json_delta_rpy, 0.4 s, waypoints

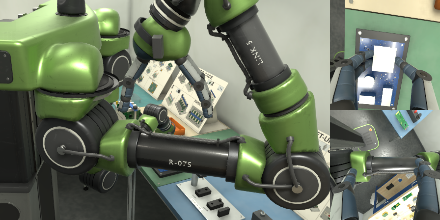R 234 -246 1432, 11 8 -99, 98 -19 9, 126, tips 0 -74 146, 12 74 147, -12 74 147. L 283 541 885, -14 26 -96, 89 45 -1, 44, tips 0 28 145, 12 -32 147, -12 -33 146. Base. Camera 193 -786 1661, 7 91 -40, 100 -5 6

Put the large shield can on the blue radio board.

{"right": {"position": {"x": -0.7, "y": -1.3, "z": 0.0}, "rotation": {"roll": 0.0, "pitch": -0.1, "yaw": 0.0}, "thumb": {"thumb_x": 0.0, "thumb_y": 0.7, "thumb_z": 0.3}}, "left": {"position": {"x": 1.2, "y": 0.1, "z": 6.5}, "rotation": {"roll": 0.2, "pitch": -0.3, "yaw": 0.0}, "grip": 0.24, "thumb": {"thumb_x": 0.0, "thumb_y": -0.5, "thumb_z": 0.7}, "index": {"index_x": 0.0, "index_y": 2.4, "index_z": 0.3}, "middle": {"middle_x": 0.0, "middle_y": 0.3, "middle_z": 0.5}}}
